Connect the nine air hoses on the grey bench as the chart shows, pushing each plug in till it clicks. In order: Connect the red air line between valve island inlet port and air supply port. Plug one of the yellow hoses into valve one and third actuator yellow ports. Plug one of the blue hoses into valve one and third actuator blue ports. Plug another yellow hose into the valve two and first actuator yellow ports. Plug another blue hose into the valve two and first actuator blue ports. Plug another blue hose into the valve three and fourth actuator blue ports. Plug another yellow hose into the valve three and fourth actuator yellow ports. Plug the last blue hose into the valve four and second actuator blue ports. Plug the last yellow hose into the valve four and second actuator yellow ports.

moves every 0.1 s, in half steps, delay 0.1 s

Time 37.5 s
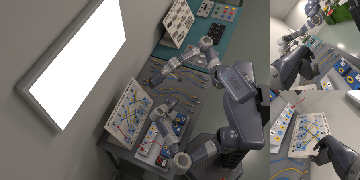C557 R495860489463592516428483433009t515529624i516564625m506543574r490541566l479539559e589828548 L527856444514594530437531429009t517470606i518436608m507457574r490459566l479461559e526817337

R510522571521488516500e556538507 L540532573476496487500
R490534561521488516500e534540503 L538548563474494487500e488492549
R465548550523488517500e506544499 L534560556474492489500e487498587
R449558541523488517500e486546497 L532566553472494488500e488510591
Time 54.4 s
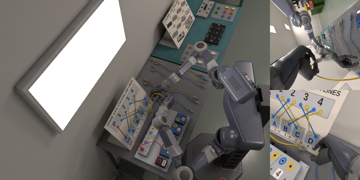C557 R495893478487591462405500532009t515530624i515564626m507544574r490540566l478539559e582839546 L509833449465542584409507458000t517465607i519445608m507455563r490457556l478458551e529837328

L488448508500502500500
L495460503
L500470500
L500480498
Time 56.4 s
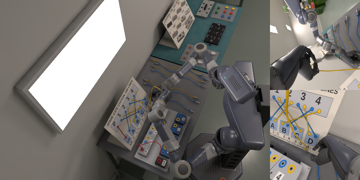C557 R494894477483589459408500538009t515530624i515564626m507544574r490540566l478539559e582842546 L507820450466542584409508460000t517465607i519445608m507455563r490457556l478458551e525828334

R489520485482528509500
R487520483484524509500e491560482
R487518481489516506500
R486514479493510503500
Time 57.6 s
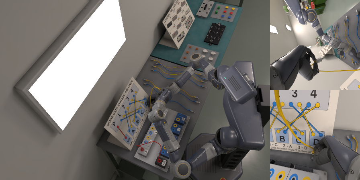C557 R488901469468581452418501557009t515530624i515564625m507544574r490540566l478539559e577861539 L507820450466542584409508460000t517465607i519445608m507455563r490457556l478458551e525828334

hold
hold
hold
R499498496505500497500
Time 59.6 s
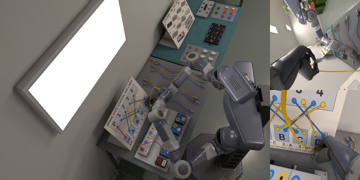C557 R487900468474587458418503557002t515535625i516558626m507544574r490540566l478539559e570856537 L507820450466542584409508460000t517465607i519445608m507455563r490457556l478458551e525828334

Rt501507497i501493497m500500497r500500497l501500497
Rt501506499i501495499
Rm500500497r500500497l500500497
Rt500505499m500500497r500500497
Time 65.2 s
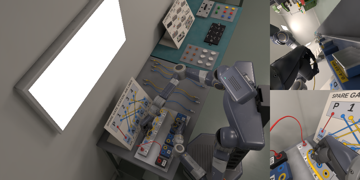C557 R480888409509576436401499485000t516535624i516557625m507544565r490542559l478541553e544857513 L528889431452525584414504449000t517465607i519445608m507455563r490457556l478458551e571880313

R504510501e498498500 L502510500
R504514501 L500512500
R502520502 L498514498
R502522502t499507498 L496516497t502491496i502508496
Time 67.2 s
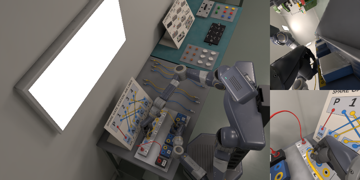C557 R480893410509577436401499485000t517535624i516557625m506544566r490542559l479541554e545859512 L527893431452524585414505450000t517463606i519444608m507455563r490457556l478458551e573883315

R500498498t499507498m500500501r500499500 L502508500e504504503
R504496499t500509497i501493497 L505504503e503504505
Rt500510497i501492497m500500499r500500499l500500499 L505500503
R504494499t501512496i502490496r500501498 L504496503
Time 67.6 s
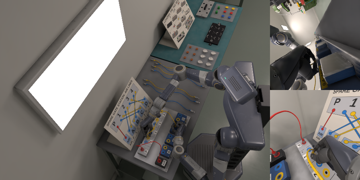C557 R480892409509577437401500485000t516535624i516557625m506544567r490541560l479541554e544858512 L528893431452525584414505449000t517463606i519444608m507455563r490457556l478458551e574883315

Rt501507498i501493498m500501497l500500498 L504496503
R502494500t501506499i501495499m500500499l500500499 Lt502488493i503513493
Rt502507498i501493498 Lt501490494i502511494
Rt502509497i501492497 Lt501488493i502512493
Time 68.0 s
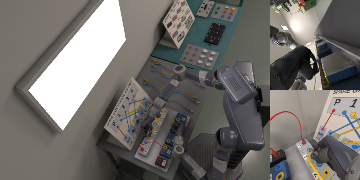C557 R480892409509577437401500485000t515535624i516557626m506544565r490542558l478541552e544858512 L528893431452525584414505449000t518464606i519445608m507455563r490457556l478458551e574883315

Rt502505499i501495499 Li503512493
Rt500501500i500499500 Lt501491495i501508495m500500502r500501502l500501501
Rt500499500i500501500 Lt500499498i499499498m500502507r500502506l501502505
Rt500498500i500502500 Lt500505501i499492500m499501507
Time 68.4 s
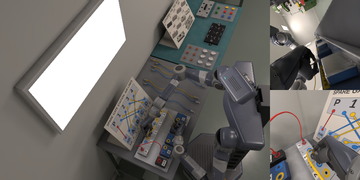C557 R480892409509577437401500485000t516535625i516557626m506544565r490542558l478541552e544858512 L528893431452525584414505449000t518464606i519445608m507455563r490457557l478459551e574883315

Rt500497500i500503500 Lt500506501i499491500r500501507l501501506
Rt500496500i499505500 Li499493501m500500503
Ri499505500m500500502r500498503l501499503 Lt500502500i500498500m500500502r500501503l500501502
Rr500498504l501499504 Lt500500499m500500502l500500501
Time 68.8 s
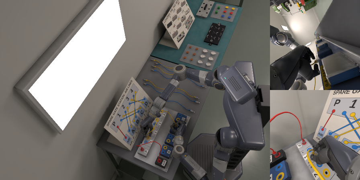C557 R480892409509577437401500485007t515531625i516561626m506544565r490542558l478541552e544858512 L528893431452525584414505450009t518470607i518436608m506457571r490459565l479461558e574883315

Rm500499507r500498504l500499502 Lm500500503r500500501l500500501
Rr500498503l500500502
Rm500500505r500500502l500500502
Rr500500502
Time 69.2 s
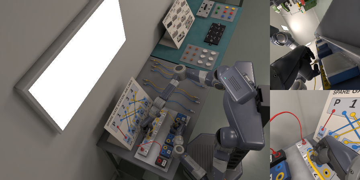C557 R480892409509577437401500485008t515530624i515564626m506543572r490539563l478540556e544858512 L528893431452525584414505449009t518470606i518436608m506457574r490460566l478461559e574883315

Rm500501502r500500502l500500502
R503494505r500500502 L505498497
R502488509m500500501 L508496489
R499476516r500501501l501500501e502482513 L514490480498500500500
R497464524502498502500 L517482475496500497500
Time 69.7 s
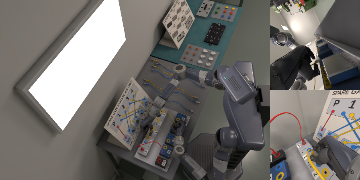C557 R480891410509577437401500485009t515530624i515564626m506544574r490540565l478540558e544857513 L528893430452525584414505450009t518470606i518436608m506457574r490460566l478461560e575882314

R493448533507496505500 L519466477493498493500
R489432536513494509500l500499501 L516452483488496487500
R482418537518492514500e494438511 L512438492485496483500
R480414539521490518500e494430509 L505430503482498476500
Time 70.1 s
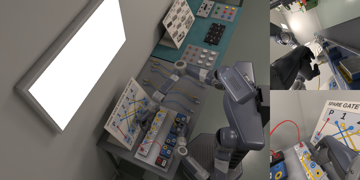C557 R479882416508579440401497483009t515530624i515564626m506544574r490540566l479540559e545850517 L531887426452530583415506448009t518470606i518436608m506457574r490460566l478461560e576875308

R489420547524488521500 L502426511481498474500
R499432557526486522500 L501426515483498472500
R514452570526486522500 L499426514484498470500
R528472583526486522500 L497428516484500470500
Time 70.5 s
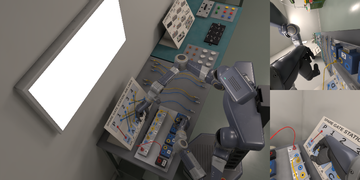C557 R475864427499590457405486472009t515530624i515564626m506544574r490540566l479539560e545837520 L532871426459552575418515445009t518470606i518436608m506457574r490460566l478461560e560855305

R540488594526488522500 L500432520484500470500
R546496597526488522500 L502440529484500470500
R547500599526488522500 L508456540482502470500
R547502599527488520500 L512470553482502470500
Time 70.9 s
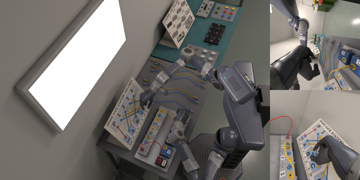C557 R480860445489595472410478461009t515530624i515564626m506544574r490540566l479539560e558835533 L532859429471567568422525442009t518470606i518436608m506457574r490460566l478461560e546836310

R548502597527486520500 L519484567479502471500
R548502597527486520500e593486545 L525494577477504473500
R548500597529488518500e600484539 L529500577475502474500e438456598
R548500597529488518500e598504530 L528506573475500474500e450462598
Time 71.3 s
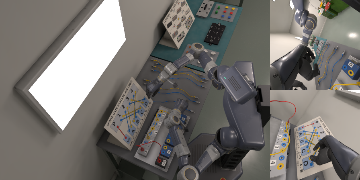C557 R491861470473596492420473446009t515530624i515564626m506544574r490540566l479539560e577836544 L537854444492583554428533439009t518470606i518436608m506457574r490460566l478461560e532822326

R547500593529486518500e594522521 L525518560472500476500e463466594
R539504589529486518500e587528511 L521530549469500480500
R523514576529486518500e567530503 L517546536469498482500
R504524560527486516500e545530501 L513556527469496482500
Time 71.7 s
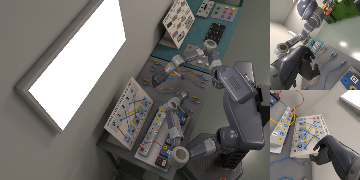C557 R499861489461592507428475435009t515530624i515564626m506544574r490540566l479539560e599840549 L542857456506592538433532433009t518470606i518436608m506457574r490460566l478461560e523814347

R480538541527486516500 L512560521469496483500
R460548525527486516500 L513562519466496485500
R444558513527486518500 L513562517466494485500
R435564507527486518500e461534492 L515562517466492485500
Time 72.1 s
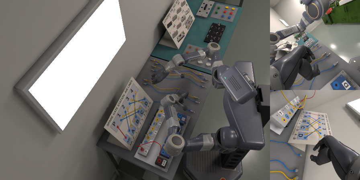C557 R496868502447582522440482422009t515530624i515564626m506544574r490540566l479539560e603847549 L546872462520597511439521423009t518470606i518436608m506457574r490460566l478461560e519814363

R432568505527486518500e455532489 L514564519466492485500
R432568505527486520500e456536485 L514568519468492485500
R436570503525486519500e458536483 L513570517472492486500
R444568503521488516500 L509570514476494487500
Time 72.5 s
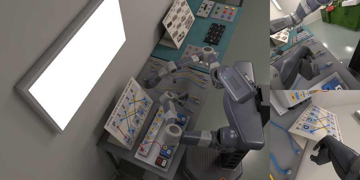C557 R482881505436571530449490414009t515530624i515564626m506544574r490540566l479539560e595854546 L548884465530595490445509417009t518470606i518436608m506457574r490460566l478461560e518818378

R458558504516492511500 L506562509484496491500
R473544503511496508500 L503550505491496494500
R488528500505498505500 L502532500496498497500
R499516496 L502518498
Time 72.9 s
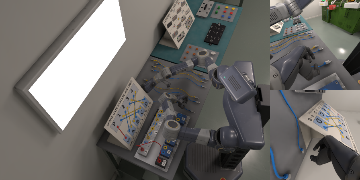C557 R471895506427559534457497410009t515530624i515564626m506544574r490540566l479539560e589861543 L550898468540589477449500414009t518470606i518436608m506457574r490460566l478461560e518826387

R503508496
hold
R500498498
hold
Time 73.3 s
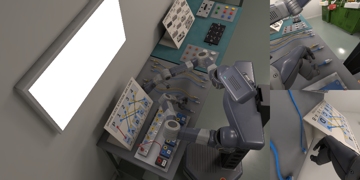C557 R469898506425557534457498410009t515530624i515564626m506544574r490540566l479539560e589862543 L550902468540588476450500414009t518470606i518436608m506457574r490460566l478461560e518828388

L502500498
hold
R501496496 L503500496
R501496494 L501500494
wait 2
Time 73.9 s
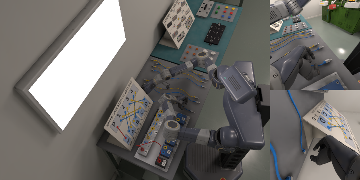C557 R469898506425557534457498410009t515530624i515564626m506544574r490540566l479539560e588862543 L550902468540588476450500414009t518470606i518436608m506457574r490460566l478461560e518828388

hold
R505516497
R505536497502502500500 L502498498
R505544497
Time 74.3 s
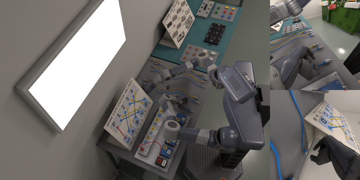C557 R470901506425557534457498410009t515530624i515564626m506544574r490540566l479539560e589863543 L550902468540588476450500414009t518470606i518436608m506457574r490460566l478461560e518828388

R502540498
R502528500
R503514496
hold
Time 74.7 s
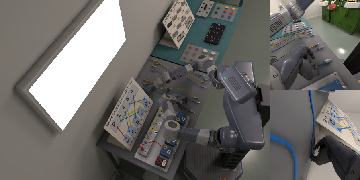C557 R470908506426557535457498410009t515530624i515564626m506544574r490540566l479539560e589868541 L550902468540588476450500414009t518470606i518436608m506457574r490460566l478461560e518828388

hold
R500498498
hold
Rt501505500i501495500
Ri501494500
Rt500506500i500494500
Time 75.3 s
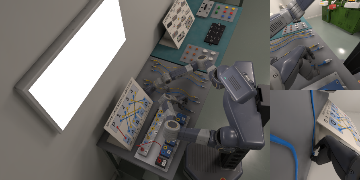C557 R470908506426557535457498410006t515532625i516561626m506544574r490540566l479539560e589868540 L550902468540588476450500414009t518470606i518436608m506457574r490460566l478461560e518828388

Rt500505500i500493500
Rt500503500
Rt501505498i501494497l500500499
Rt501510496i502490495m500500497r500500497l501500498
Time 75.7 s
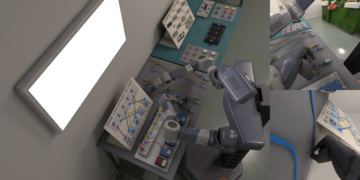C557 R470908506426557535457498410001t515535625i516557627m506544574r490540566l479539560e589868540 L550902468540588476450500414009t518470606i518436608m506457574r490460566l478461560e518828388

Rt502514495i503487494l501500497
Ri502488495m500500497r500500497
Ri502487495m500500497r500500497l501500497
Rm500500497r500500497
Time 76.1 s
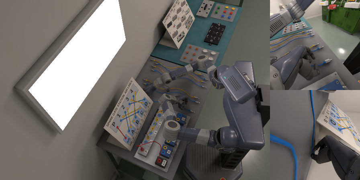C557 R470908506426557535457498410000t515536624i517556625m506544571r490540563l479539557e589868540 L550902468540588476450500414009t518470606i518436608m506457574r490460566l478461560e518828388

Rt501509497i502491497m500500497r500500497l500500498
Rt501505498i501494498m500500497r500500497l500500498
R502496498m500500497r499501498l500501498
R502492498l500501499
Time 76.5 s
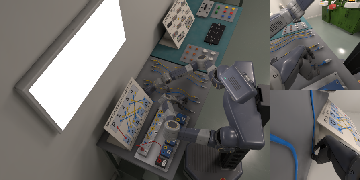C557 R470908506426557535457498410000t515535624i516556625m506544567r491540559l479539554e589868540 L550902468540588476450500414009t518470606i518436608m506457574r490460566l478461560e518828388

R502484498r499502500l500501500
R503476496
R502464498500502500500
R504452501
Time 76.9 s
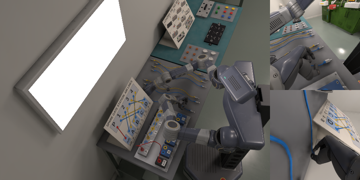C557 R470906506426557535457498410000t515535624i516556625m507544566r490542559l479540553e589867541 L550902468540588476450500414009t518470606i518436608m506457574r490460566l478461560e518828388

R507436507500502500500
R508422512500504500500
R510412512500506500500e501456516
R511410515500506500500e501450516
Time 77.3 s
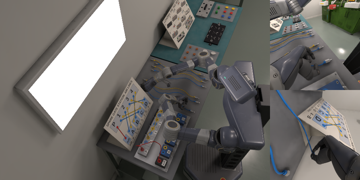C557 R471890508427557537454498411000t515535624i516556625m507544566r490542559l479540554e590862543 L550902468540588476450500414009t518470606i518436608m506457574r490460566l478461560e518828388

R511416515500506500500e501452515
R508428510500504500500
R507448505500502500500
R505468505500502500500
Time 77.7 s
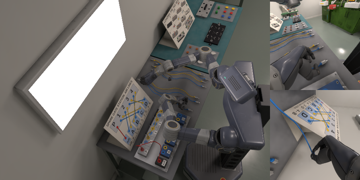C557 R473874511428557539451498413000t515535624i516556625m507544566r490542559l479540554e591852547 L550902468540588476450500414009t518470606i518436608m506457574r490460566l478461560e518828388

R502484502
hold
hold
hold
hold
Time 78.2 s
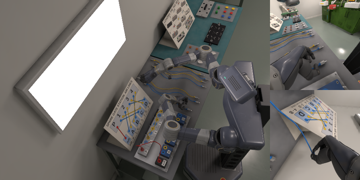C557 R473871512428558540450498413000t515535624i516556625m507544566r490542559l479540554e591849547 L550902468540588476450500414009t518470606i518436608m506457574r490460566l478461560e518828388

L512514490500492500500
L522528484500486500500
R503498496 L520538484500488500500
L513540488500492500500
